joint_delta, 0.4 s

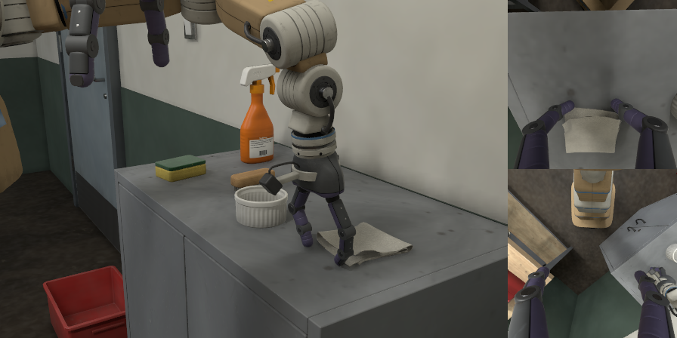R joints 158 -18 -137 77 -13 74 124, 346 12 308, 0 0 -100, 0 100 0, 126, tips 0 -74 146, 0 74 147. L joints 101 24 -119 74 -69 7 97, 490 303 16, 10 10 -99, -72 69 0, 55, tips 0 36 146, 0 -35 146. Torso joints 536. Camera 561 -423 349, -22 93 -28, 97 23 0

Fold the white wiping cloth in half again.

R499499499497500501500500 L495494490457505516468501t500500500i500499500
